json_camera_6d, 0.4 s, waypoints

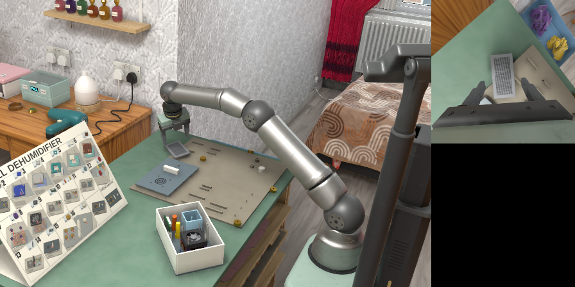R -152 -23 1812, 2 71 71, 90 -31 29, 80. Base. Camera 921, 5 -88 -47
{"arm": {"position": [-0.152, -0.023, 1.812], "rotation": [-0.428, -0.635, 0.643, 0.904, -0.313, 0.292], "gripper": 0.080}, "base": [0.000, 0.000, 0.000]}

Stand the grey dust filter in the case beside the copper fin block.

{"arm": {"position": [-0.154, 0.012, 1.854], "rotation": [-0.425, -0.643, 0.637, 0.905, -0.308, 0.293], "gripper": 0.080}, "base": [0.000, 0.000, 0.000]}
